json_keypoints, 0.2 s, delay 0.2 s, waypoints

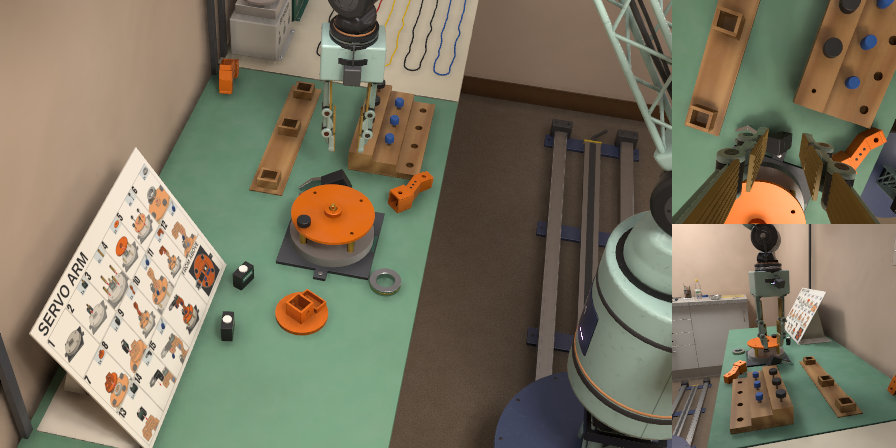R 658 -189 128, 1 1 -100, -98 -20 -1, 44. Base. Camera 419 1253 1339, 12 -70 -71, -98 -21 4
{"arm": {"points": [657.3, -190.5, 248.2, 690.0, -182.7, 128.6, 626.7, -195.3, 127.9]}, "base": [0.0, 0.0, 0.000]}

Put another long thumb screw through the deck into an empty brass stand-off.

{"arm": {"points": [644.5, -258.1, 243.0, 673.0, -242.7, 123.1, 616.5, -273.8, 123.0]}, "base": [0.0, 0.1, 0.001]}
